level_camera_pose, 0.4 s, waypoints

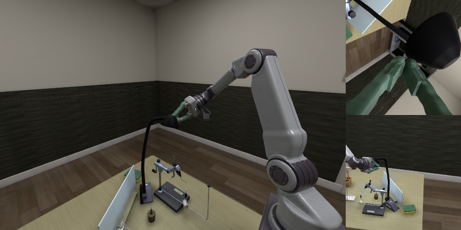R 0 206 582, -81 52 -27, -38 -82 -43, 0. Camera 592, 0 30 95, 100 0 0
R500551395419552473462418457000

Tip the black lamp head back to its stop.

R506547402419552473462418457039
